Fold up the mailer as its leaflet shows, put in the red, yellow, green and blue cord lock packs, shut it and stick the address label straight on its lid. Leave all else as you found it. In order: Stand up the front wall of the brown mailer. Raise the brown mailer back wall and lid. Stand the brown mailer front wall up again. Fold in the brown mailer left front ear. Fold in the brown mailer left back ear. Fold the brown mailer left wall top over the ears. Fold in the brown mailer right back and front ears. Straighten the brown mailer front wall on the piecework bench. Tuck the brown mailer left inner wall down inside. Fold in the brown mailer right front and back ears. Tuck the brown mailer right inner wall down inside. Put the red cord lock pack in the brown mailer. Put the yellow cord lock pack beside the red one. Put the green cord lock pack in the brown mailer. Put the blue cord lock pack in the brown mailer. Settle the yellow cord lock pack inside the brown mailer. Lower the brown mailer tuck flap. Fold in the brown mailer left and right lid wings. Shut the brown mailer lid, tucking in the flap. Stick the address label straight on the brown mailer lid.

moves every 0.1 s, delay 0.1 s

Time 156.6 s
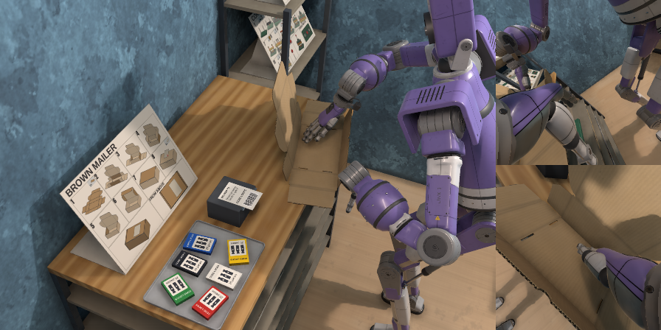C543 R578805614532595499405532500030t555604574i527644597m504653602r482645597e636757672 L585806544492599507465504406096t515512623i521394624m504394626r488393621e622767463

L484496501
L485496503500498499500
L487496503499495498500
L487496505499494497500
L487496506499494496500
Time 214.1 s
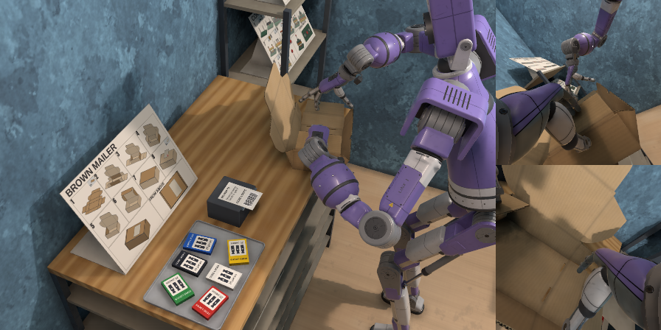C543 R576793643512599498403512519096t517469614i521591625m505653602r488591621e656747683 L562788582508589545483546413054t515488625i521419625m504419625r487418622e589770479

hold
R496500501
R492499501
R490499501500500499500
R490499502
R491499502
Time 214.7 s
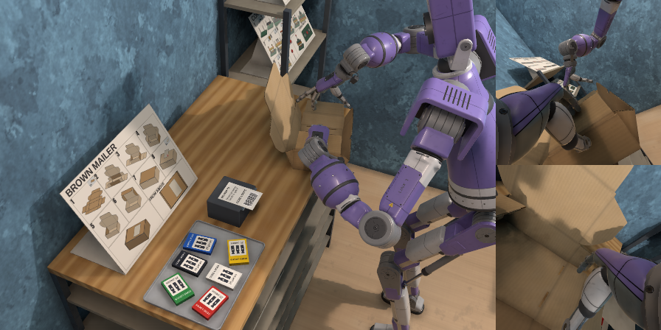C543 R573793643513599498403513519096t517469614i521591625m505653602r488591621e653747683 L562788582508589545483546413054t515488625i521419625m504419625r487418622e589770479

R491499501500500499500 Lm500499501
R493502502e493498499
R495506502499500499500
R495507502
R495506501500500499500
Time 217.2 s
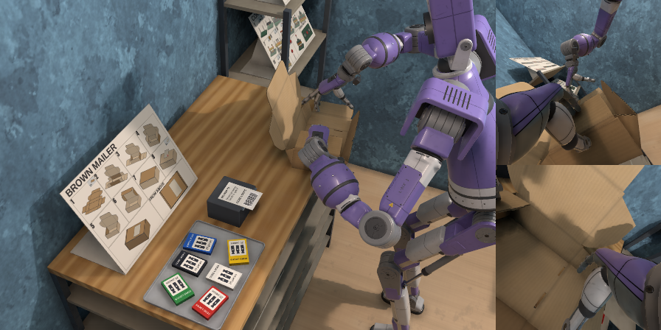C543 R576794643515599497403515519096t517469614i521591625m505652604r488591621e655747683 L562788582508589545483546413054t515488625i521419625m504419625r487418622e589770479

R497501501m499506492 L497494494499503500500
R495500501 L494488489499506500500
R496499501m500500499 L492486486498506500500m500501499
Rm500497503 L492487484497505500500
L492487482496503500500
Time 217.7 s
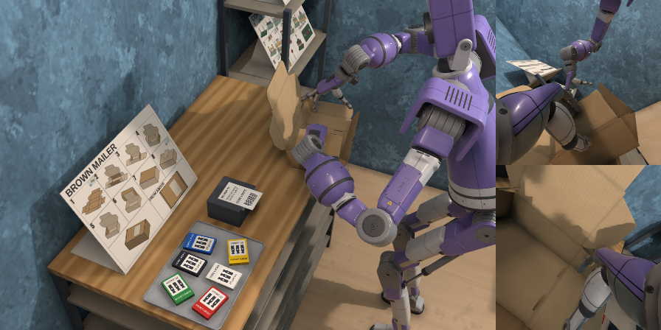C543 R575795643516599497403516519096t517469614i521591625m504658597r488591621e654747683 L560784578511590543478545413054t515488625i521419625m503419626r487418622e587767478

Rm500502498 L492486479494502501500
L492488477493501502500m501499500
L492490477493500502500
Rm500501499 L493492477492500502500
L494492479490500503500
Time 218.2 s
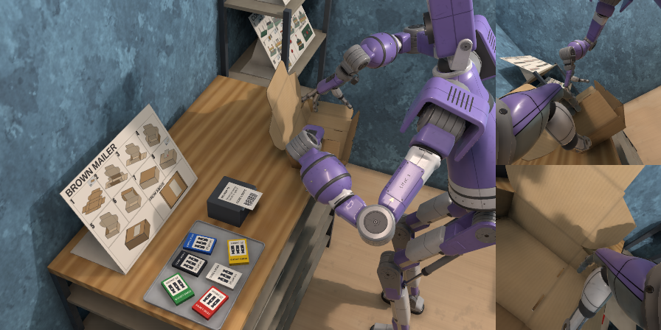C543 R575794643515599497403516519096t517469614i521591625m504655600r488591621e654747683 L555777564510594532474533409054t515488625i521419625m504419625r487418622e584759473

L494492482489500503500
L496491487489500503500
L497489493489500503500
L497487498489500503500
L499486505490500503500
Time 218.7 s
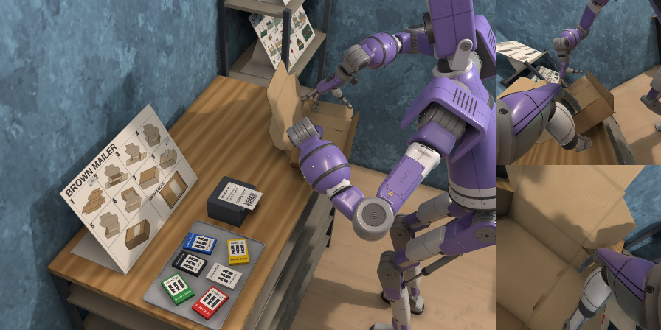C543 R575794643516599497403516519096t517469614i521591625m504655600r488591621e654747683 L552772556504599512472512405054t515488625i521419625m504418625r487418622e580750470

L502486512492500502500
L504491518495500501500
L506495522496500501500
L508498526
L508500528
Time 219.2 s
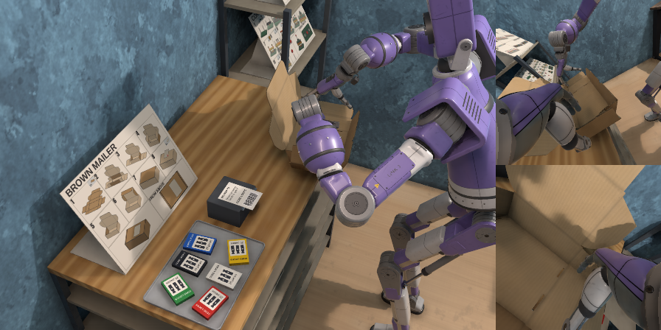C543 R575794643516599497403516519096t517469614i521591625m504655600r488591621e654747683 L554767565501600499472500404054t515488625i521419625m504418625r487418622e570750481

L508501528
L508502529
L507504528
L507506528
L507510529
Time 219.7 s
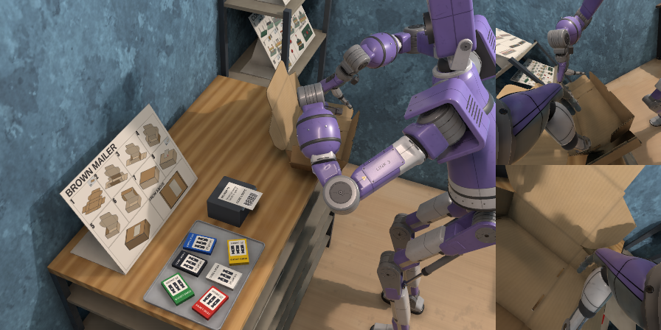C543 R575794643516599497403516519096t517469614i521591625m504655600r488591621e654747683 L558768580501600499472500404054t515488625i521419625m504418625r487418622e564754495

L506514529
L506517528
L506521528
L506523526
L505524524
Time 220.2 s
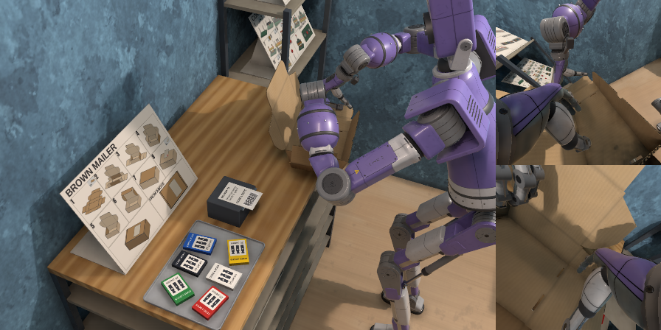C543 R575794643516599497403516519096t517469614i521591625m504655600r488591621e654747683 L561776595501600499472500404054t515488625i521419625m504418625r487418622e563760508

L504525518
L503525511
L501524506
L500525503
L500526503
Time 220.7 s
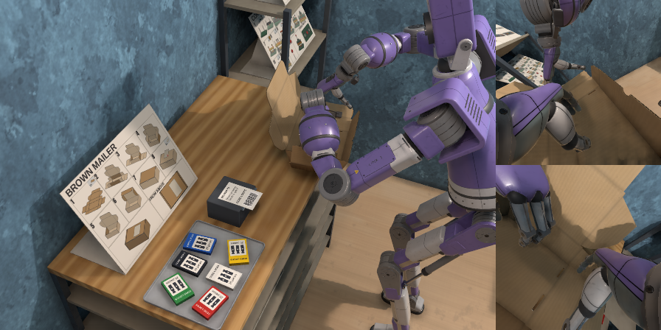C543 R575794643516599497403516519096t517469614i521591625m504655600r488591621e654747683 L563790603501600499472500404054t515488625i521419625m504418625r487418622e566766514

L501527503
L501527501
L501526500
L501519500
L500510501
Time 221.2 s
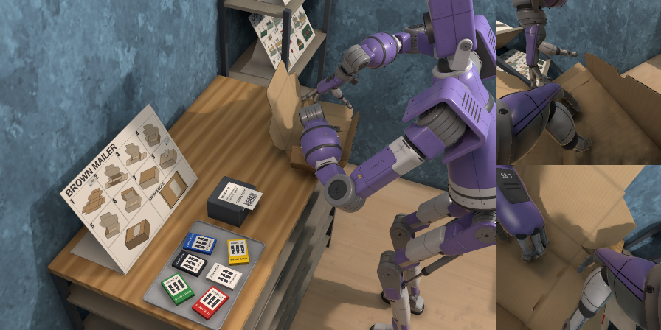C543 R575794643516599497403516519096t517469614i521591625m504655600r488591621e654747683 L563805604501600500472500404054t515488625i521419625m504418625r487418622e571771513

L500506500
L500506500
L500507500
L500509500
Lm499499501
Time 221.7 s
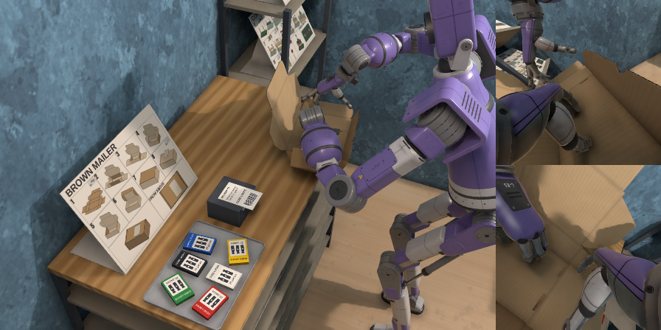C543 R575794643515599497403516519096t517469614i521591625m504655600r488591621e654747683 L563807605500600500472500404054t515489624i521419625m505419625r487418622e572772513

L500509499
Lt500498500i499498501
hold
Lt500497500m499498501
Lm499497501
Li500497500
R499500501 Lt500497500
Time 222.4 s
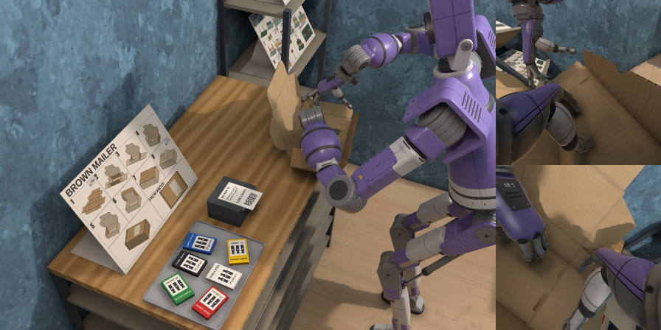C543 R575794643515599497403516519096t517469614i521591625m504655600r488591621e654747683 L563807605501600500472501404054t515489624i521420625m504420625r487418622e572772513

hold
Lt500496500i500497500m500497501
hold
Li500496500
R500501500 L500509500500500501500m500497501
R503502499500501500500 L500509500500500503500t500496500
R505503498 L501509499501500503500m499496501
R506504497500502500500 L501509499501500504500t499495500i499498501
R505503497m501500500 L501509500501500504500
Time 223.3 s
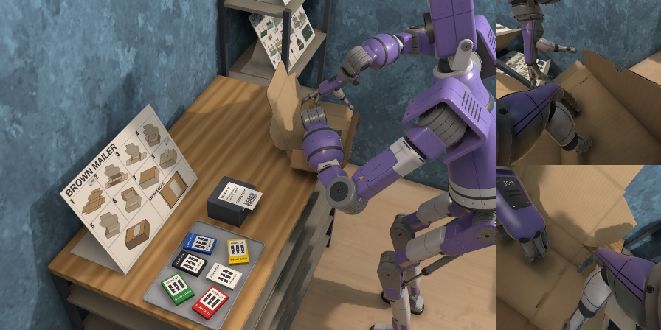C543 R577795642515599497403516520096t517469614i521591625m504656600r488591621e655747683 L563807605497600501472501404055t516489624i521418625m504418625r487418622e572772512

R505502498500501500500m501502497 L501510499501500504500
R505501498499501499500m501503495 L501510499500500504500m500501500
R505501498499502499500m502504493 L501510499500500505500m501503499
R504501498m502505492 L500510499500500504500t500495500i500497500
R503500498500501499500m502505492
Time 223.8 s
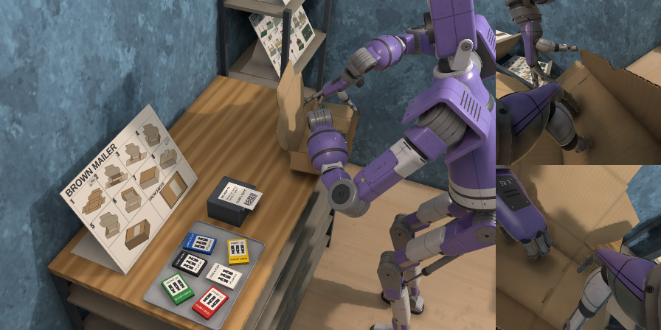C543 R580795641515599496404515523096t517469614i521591625m505660594r488591621e656748683 L564807605488599505471501404055t515488624i520419626m504418625r487418622e573773510

R503500498500502500500m501503495 Li501497500
R504499497500502500500m499495507
R505500497500502499500m498493511
R505500496500502500500m498490514 Lt501495500i501497501
R505501497500502499500m498487516
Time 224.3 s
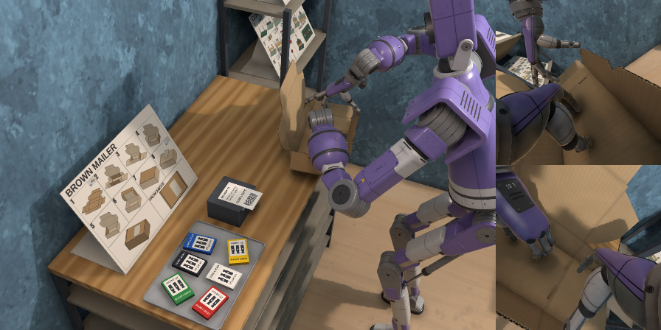C543 R582795639515599496405515526096t517469614i521591625m505661592r488591621e657748683 L564807605487599505471501404054t515488624i521419625m504418625r487418622e574773510

R506502498m498486516
R506502498m499486515
R506502498m501486513 Lt500496500
R504502499m502491508
Rm504500501
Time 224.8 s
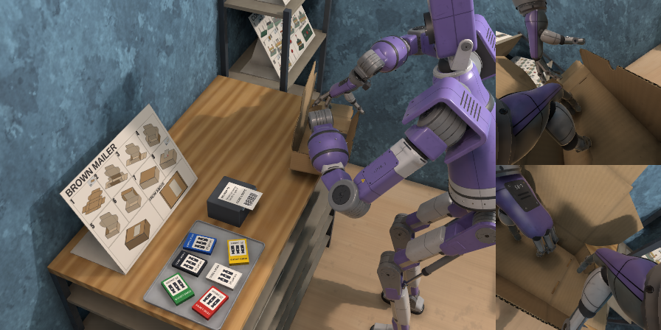C543 R586795637515599496405515528096t517469614i521591625m503645611r488591621e658748683 L564807605487599505471502404054t515488624i521419626m504418625r487418622e574773509

R500501500m504510491
Rm504514484
Rm503509488
Rm501505492 Li501496500
Rm497505492
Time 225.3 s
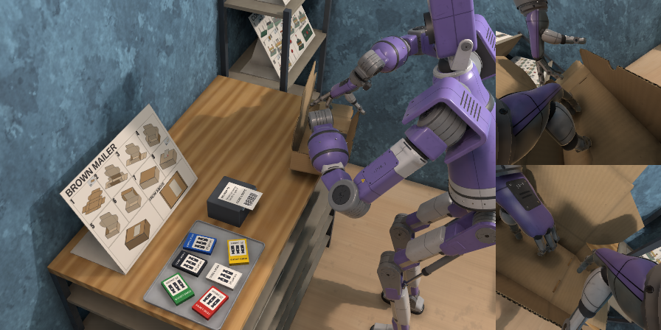C543 R586795637515599496405516528096t517469614i521591625m507658597r488591621e658748683 L564807605487599505471502404054t515488624i521419626m504418625r487418622e574773509

Rm495505492
R499502501500500502500m495503494
R499504500501500504500m499497504
R499504500501500504500m502495507
R499505501501500503500m504496506
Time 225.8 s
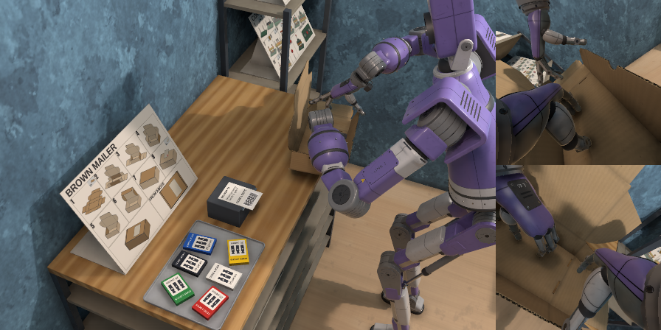C543 R586795637512599497405513528096t517469614i521591625m502660593r488591621e659749683 L564807605487599505471501404054t515487624i521419625m504418625r487418622e573773510

R500506501501500503500m506499502
R500506500500500503500m506501498
R500506500500499503500m505501497
R500505500501499502500m502499500e503498501
R497503501501500501500m499493508
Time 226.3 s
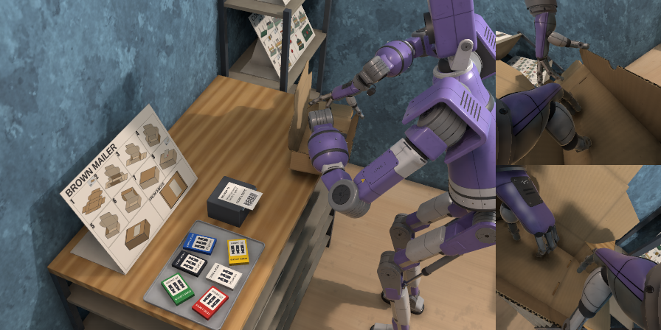C543 R585797637504600499404505528096t517469614i521591625m508659595r488591621e663750683 L564807605487599505471501404054t515487624i521419625m504418625r487418622e573773510

R495502502m495488514
R494502502t505499500m493491512
R494503502m493493508
R494503503m496495506 Lt500497500
R494503503t502501499m501498503
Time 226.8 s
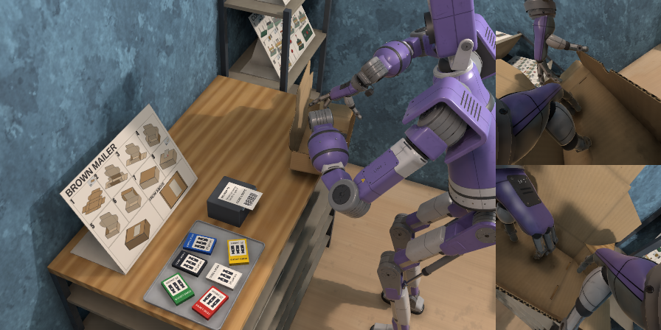C543 R583798638503600499404503528096t520468614i521591625m500650605r488591621e661749683 L563807605487599505472501404054t515487624i521418625m504418625r487418622e574773510

Rt500501499m506501499
Lt500497501i501497501
hold
Rt483502500m505506492
Rm505506492
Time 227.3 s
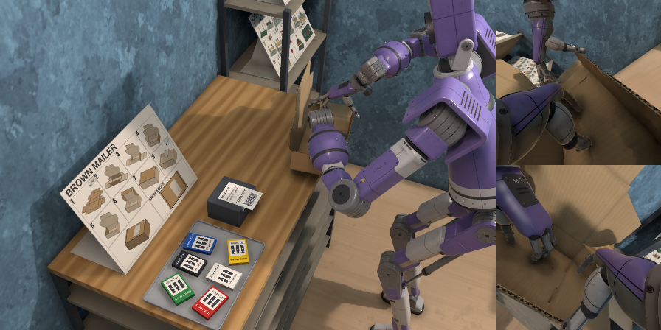C543 R582798638502600500404502529096t521469613i521591625m504651605r488591621e661750683 L564807605487599505472501404054t515487625i521419626m504418625r487418622e574773510

Rt487501500 Lt500498500
Rt493500499m502505492 Li500497500
Rt493501499m500505492 Lt500498499
Rt493502499m497505492
R497502502
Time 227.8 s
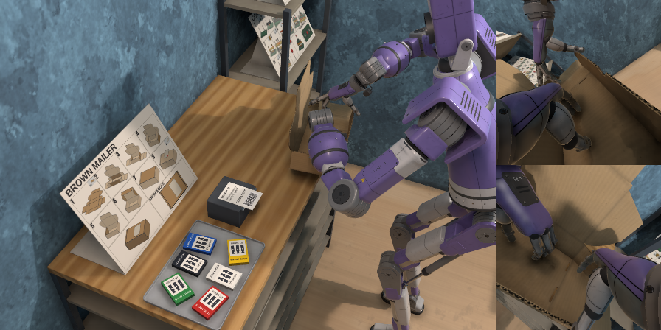C543 R582798638503600499404503529096t503470612i521591625m507657598r488591621e660750683 L564807605487599505471501404054t515487625i521419626m504418625r487418622e573773510

Rt481505496m498500500
R498501501t483504497m499499501
Rt486505497
Rt489506498m500503496
Rt490507498m501505492 Li501496500
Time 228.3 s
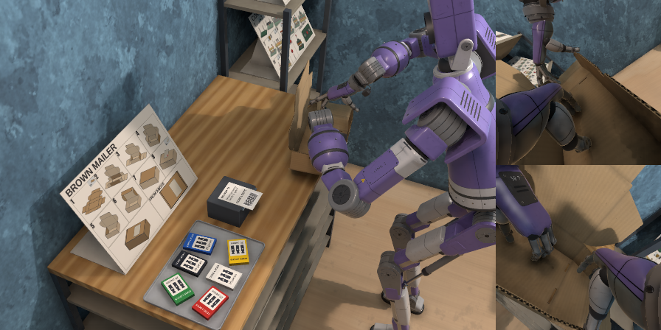C543 R581798638503600500404503529096t481475608i521591625m504656599r488591621e660750683 L564807605487599505471502404054t515488624i521419625m504418625r487418622e574773509

Rt491506497m501505492
Rt499503500m500500499
Rt508496503m500501499
Rt513493504 L500502498
Rt512493503m499503495 L500489496498500498500
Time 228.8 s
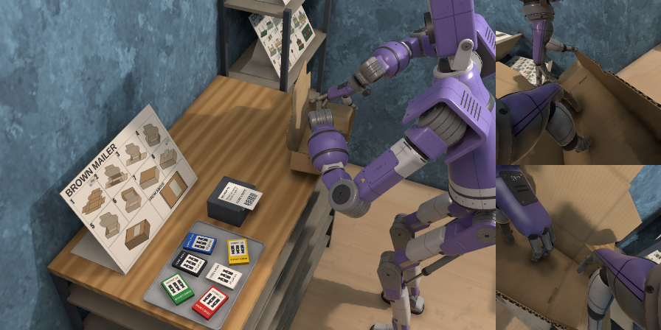C543 R581798638503600500404503528096t474481606i521591625m505658597r488591621e660750683 L564807605487599505471501404054t515488624i521418625m504418625r487418622e574773510

Rt513494502m500499501 L500475496t500500501
Rt510496501m500497504 L500467495499500498500t500502500i500502500
Rt511498501m500499502 L501469494499500497500i499503500
Rt508502503m501502497 L501470493499500497500
Rt499506504m501504493 L500470492499499497500
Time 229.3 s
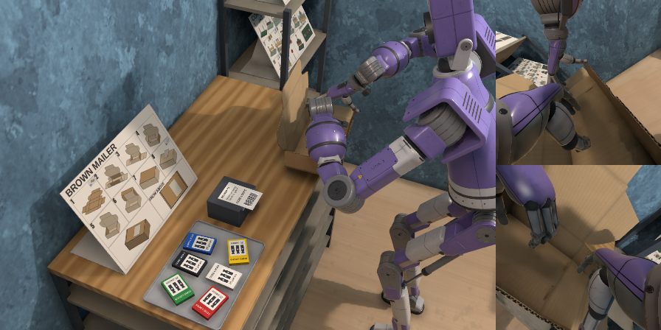C543 R581798639503600500404503528096t493471609i521591625m504657598r488591621e660750683 L564793602491600503472500404054t515487624i521417625m504418625r487418622e569769509

Rt490510504m501505492 L500471491499500497500i500501500
Rt489511503m501505492 L499474488499500497500
Rt487506497 L497476484499500497500
Rt486496489m500501499 L496478479499500497500
Rt492492490m499496505 L495479476499500497500
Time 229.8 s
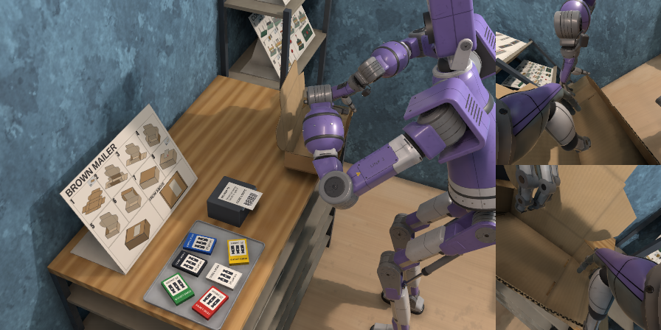C543 R581799639504600499404504528096t482484613i521591625m505662591r488591621e660750683 L564779596496600502472500404054t515488624i521418625m504418625r487418622e565762507

Rt504493498m499494509 L494481474
Rt509495503m499489514 L494482473499500498500
Rt508498504m499486516 L493486470499500498500
Rm499486516 L492490467500500498500
Rm501486512 L491494464
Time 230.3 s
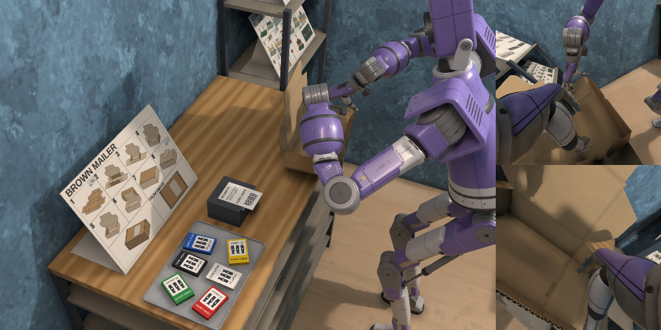C543 R581798639503600500404503528096t482476609i521591625m504653602r488591621e660750683 L561769581500600501472500404054t515488624i521419625m504418625r487418622e565756496

Rm502491508 L491498463501500499500
Rm504501499 L492500462502500499500
Rm504513487 L491502463503500499500
Rm504514484 L491505466505500498500
Rm501513483 L491508468507500497500
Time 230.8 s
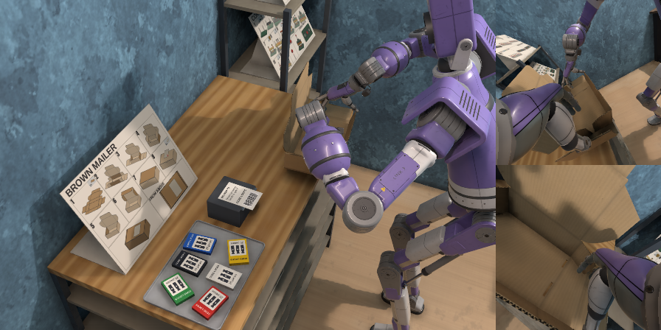C543 R581799639503600499404503529096t483475609i521591625m507652604r488591621e660750683 L556767559502600506472506404054t515488624i521419625m504418625r487418622e574750476

Rm498504496 L493510471510500497500
Rm497497504 L494513475512500496500
Rm498494508 L495516480512500496500
Rm498490511 L496519485512500496500
Rm498488513 L497521490512500496500e516514497
